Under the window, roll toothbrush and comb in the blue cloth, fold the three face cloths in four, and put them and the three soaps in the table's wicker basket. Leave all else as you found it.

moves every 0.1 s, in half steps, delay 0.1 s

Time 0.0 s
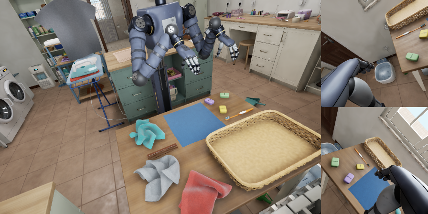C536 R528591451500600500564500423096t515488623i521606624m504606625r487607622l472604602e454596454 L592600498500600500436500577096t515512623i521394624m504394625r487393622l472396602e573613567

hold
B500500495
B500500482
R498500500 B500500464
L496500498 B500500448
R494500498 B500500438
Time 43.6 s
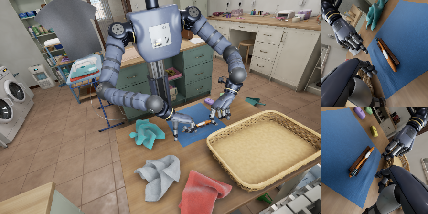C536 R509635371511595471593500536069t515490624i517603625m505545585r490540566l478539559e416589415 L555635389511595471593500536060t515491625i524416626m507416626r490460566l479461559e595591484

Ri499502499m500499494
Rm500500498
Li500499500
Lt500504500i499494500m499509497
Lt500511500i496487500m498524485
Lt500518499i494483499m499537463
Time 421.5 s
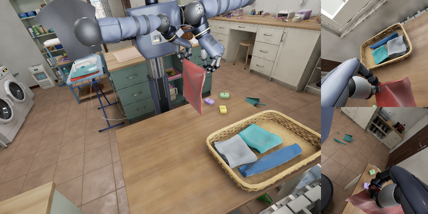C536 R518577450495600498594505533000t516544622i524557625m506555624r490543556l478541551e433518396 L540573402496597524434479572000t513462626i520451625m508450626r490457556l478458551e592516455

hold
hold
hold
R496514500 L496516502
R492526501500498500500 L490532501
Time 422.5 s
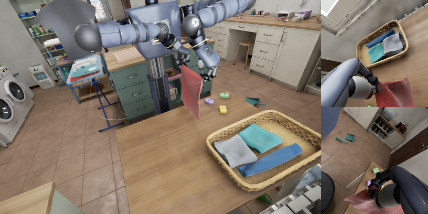C536 R515586450495600498593506536000t516544622i524557625m506555624r490543556l478541551e430524396 L537585402496597524434479572000t513462626i520451625m508450626r490457556l478458551e589521452

R471518490502500496500 L473522490498506506500
R465516488502500496500 L469516488497508508500
R465516488500500496500 L467516488497510508500
R467518488502500496500 L469516488497510508500
R467518488502500496500 L469516488497508508500
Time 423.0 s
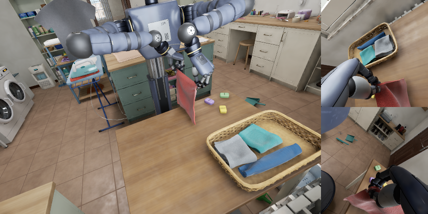C536 R506591447499600499593502536000t516544622i524557625m506555624r490543556l478541551e417529397 L528590399492597523441477577000t513462626i520451625m508450626r490457556l478458551e586526449

R463516486502500496500 L465516488498504506500
R459514485502500496500 L459514485
R455512483500500496500 L455512483e458504475
R453512483500500496500 L453512483
R455512483502500496500 L457512483
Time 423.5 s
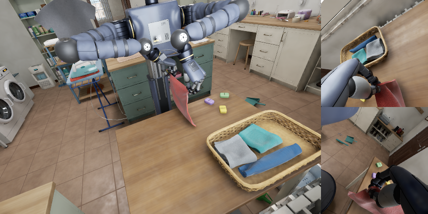C536 R496595442503600500593497536000t516544622i524557625m506555624r490543556l478541551e400532403 L517594395490597522443476578000t513462626i520451625m508450626r490457556l478458551e578528444

R457514483502500496500e438504534 L459516485500502502500
R459520485e446502533 L461520485498504504500
R461526485 L461524485497506508500
R461526485 L461526485497508510500
R461526483 L463526486497510510500
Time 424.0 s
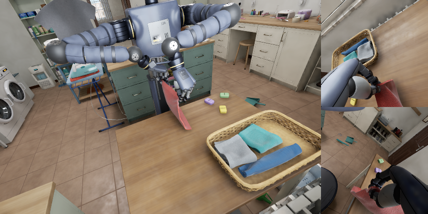C536 R485601438505600501593495536000t516544622i524557625m506555624r490543556l478541551e385534412 L506599390487597522447474581000t513462626i520451625m508450626r490457556l478458551e569533440

R461526483 L463528486497510510500
R461528485 L463528486497508508500
R467530488500500502500 L467530488498504506500
R473532490498500504500 L473532490
R477534490498500506500 L475534490
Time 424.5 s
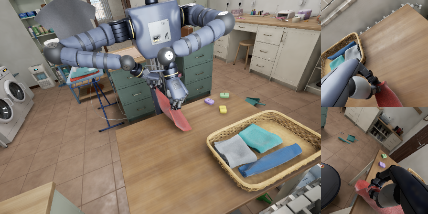C536 R475608435504600501593496536000t516544622i524557625m506555624r490543556l478541551e377536419 L497607387482596521453473584000t513462626i520451625m508450626r490457556l478458551e563540438

R477534490500500506500 L477534488e470542496
R477534490498500504500 L477534490e474550500
R477532490498500504500 L476532492e474550502
R484520495 L484520495e484532503
hold
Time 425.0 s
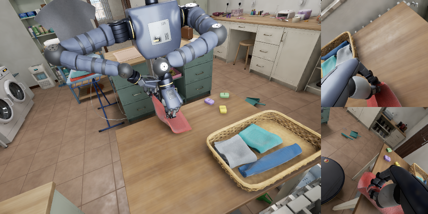C536 R469617432500600500593500536000t516544622i524557625m506555624r490543556l478541551e374538422 L491616384482596521453473584000t513462626i520451625m508450626r490457556l478458551e556550438

hold
hold
hold
hold
hold
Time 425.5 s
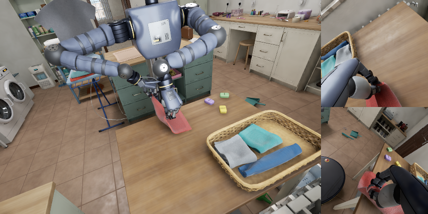C536 R469617432500600500593500536000t516544622i524557625m506555624r490543556l478541551e374538422 L491616384482596521453473584000t513462626i520451625m508450626r490457556l478458551e556550438

hold
hold
R518502507497500508500 L512502507
R531504512495500516500 L521504509e522514507
R541504515493500518500e568502440 L527506512e525518510
R541504515493500518500 L529506510e527520512
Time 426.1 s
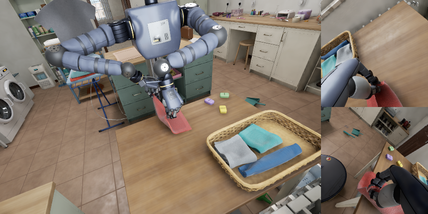C536 R473617434493600497593508536000t516544622i524557625m506555624r490543556l478541551e384539413 L494616386482596521453473584000t513462626i520451625m508450626r490457556l478458551e560553440

R539510515493500518500 L529510510
R537516514493500518500 L527516512
R535518514493500518500 L525518512
R537518514493500516500 L525518512
R539520515493500516500 L529518510
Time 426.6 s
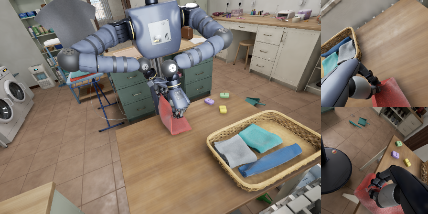C536 R482621437476597491590525535000t516544622i524557624m506555624r490543556l478541551e406543401 L501620389482596521453473584000t513462626i520451625m508450626r490457556l478458551e567556443

R539520517493500518500 L529520510
R535526514493500518500 L525526510504504500500
R529534512493500516500 L522534507506508502500
R525540512493500516500m499491496 L520540507506510502500
R527540512493500516500e580522499 L518540507506510502500
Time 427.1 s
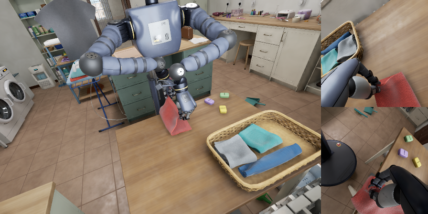C536 R491628441462591485585541532000t516544622i524557624m506554624r490543556l478541551e428550397 L508627391482595524457470585000t513462626i520451625m508450626r490457556l478458551e573560446

R529538512495500516500 L520538505506510502500
R529538510495500516500 L522540505506508504500
R527540512493500516500 L522540507506508504500e511512511
R525536512493500514500 L520536507506508502500
R516522507495500510500 L510522505504506502500
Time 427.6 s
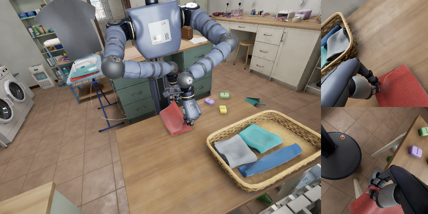C536 R498639443448583480578555530000t516544622i524557624m506554624r490543556l478541551e447556399 L513638393481593531465464586000t513462626i520451625m508450626r490457556l478458551e575563449

hold
hold
hold
hold
L502498498
